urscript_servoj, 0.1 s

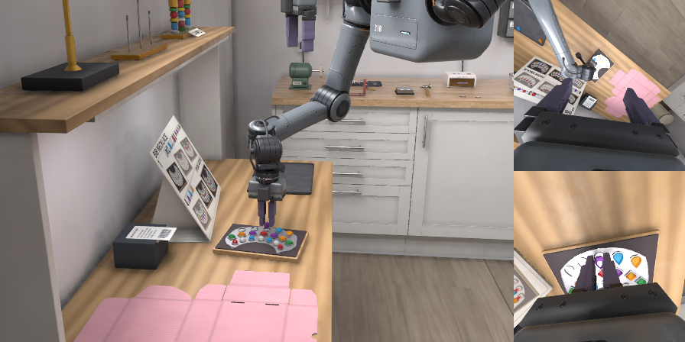R joints 9 8 -24 80 -63 -78 28, 387 -105 48, 0 0 -100, -84 54 -1, 17. L joints 135 3 -100 113 -63 37 -155, 316 -56 539, 0 0 -100, 0 100 0, 94. Torso joints 616. Base. Camera 856 1317 709, -28 -90 -32, -95 30 -1
servoj([0.1554, 0.1416, -0.4262, 1.3924, -1.1024, -1.3607, 0.4965]) # right
rq_move(210) # right
servoj([2.3480, 0.0595, -1.7524, 1.9796, -1.1025, 0.6534, -2.7055]) # left
rq_move(0) # left
set_torso([0.616])
set_base([0.000, 0.000, 0.0000])

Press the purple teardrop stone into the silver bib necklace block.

servoj([0.1618, 0.1590, -0.4560, 1.3803, -1.0691, -1.3327, 0.4888]) # right
rq_move(255) # right
